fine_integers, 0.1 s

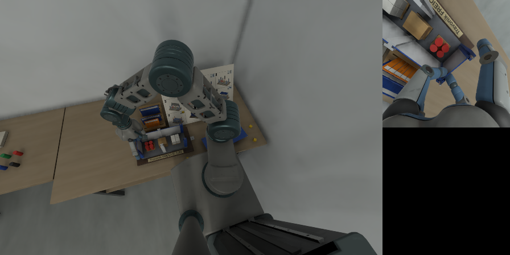R 363 329 116, 2 4 -100, 3 100 4, 0, tips 0 -9 157, 97 0 156, 0 8 157, -97 0 156. Base. Head -17 62. Camera 2 144 786, 45 -14 -88, -29 -96 0
36254,32874,11552,515,31222,673,0,0,-921,15717,9739,0,15556,0,846,15678,-9718,0,15555,0,0,0,-2953,10807

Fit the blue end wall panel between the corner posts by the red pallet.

36227,32791,11340,515,31215,705,0,0,-217,15318,9745,0,15550,0,-554,14878,-9687,0,15570,6,5,-2,-2951,10807
